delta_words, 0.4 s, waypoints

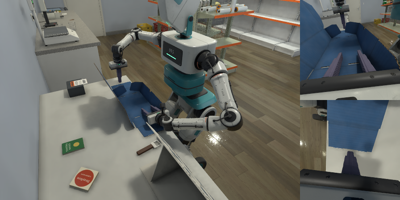R -250 714 1276, -3 100 4, -89 -1 -45, 0. L -28 724 920, -44 28 85, 89 0 46, 54. Base. Camera 1522, -1 58 81, 100 1 0

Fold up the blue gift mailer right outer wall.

R down 4 near 1 tipaway 0 L right 2 down 16 near 3 tipnear 2 tipright 1 B500500500
